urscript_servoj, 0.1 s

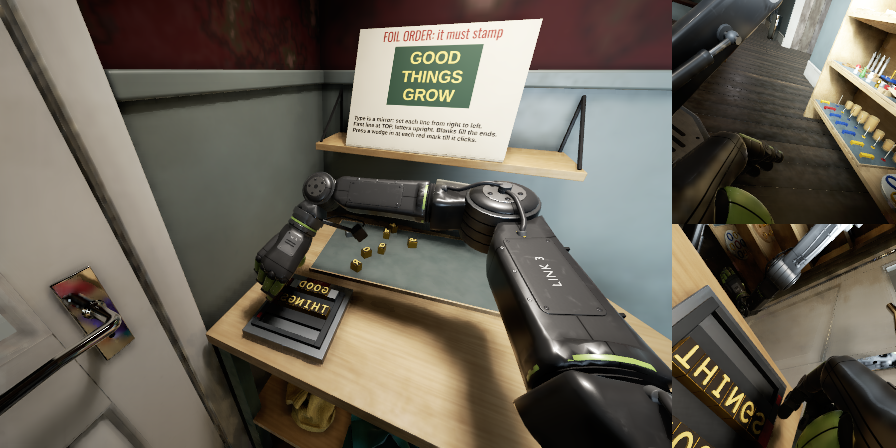R joints 102 38 -103 81 141 -69 -108, 507 -102 908, 29 26 -92, -67 74 0, 17, tips 15 24 124, 15 69 126, 6 44 74, -10 40 66, -22 39 60. L joints 20 0 128 34 62 67 36, -62 380 401, -65 51 -56, 66 75 -7, 96, tips 15 12 123, 21 -106 124, 4 -106 125, -13 -107 122, -28 -104 102. Torso joints 306. Base. Head -26 31. Camera 102 -40 1298, 77 -38 -51, -44 -90 0
servoj([1.7767, 0.6604, -1.8007, 1.4053, 2.4533, -1.2092, -1.8779]) # right
rq_move(209) # right
set_thumb([0.015, 0.024, 0.124]) # right
set_index([0.015, 0.069, 0.126]) # right
set_middle([0.006, 0.044, 0.074]) # right
set_ring([-0.010, 0.040, 0.066]) # right
set_little([-0.022, 0.039, 0.060]) # right
servoj([0.3473, 0.0013, 2.2288, 0.5950, 1.0797, 1.1744, 0.6218]) # left
rq_move(0) # left
set_thumb([0.015, 0.012, 0.123]) # left
set_index([0.021, -0.106, 0.124]) # left
set_middle([0.004, -0.106, 0.125]) # left
set_ring([-0.013, -0.107, 0.122]) # left
set_little([-0.028, -0.104, 0.102]) # left
set_torso([0.306])
set_base([0.000, 0.000, 0.0000])
set_head([-0.4524, 0.5350])

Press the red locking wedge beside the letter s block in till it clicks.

servoj([1.7721, 0.6603, -1.8002, 1.4031, 2.4512, -1.2075, -1.8816]) # right
rq_move(252) # right
set_thumb([0.015, 0.035, 0.124]) # right
set_index([0.016, 0.058, 0.126]) # right
set_little([-0.021, 0.039, 0.060]) # right
set_base([0.000, 0.000, 0.0002])
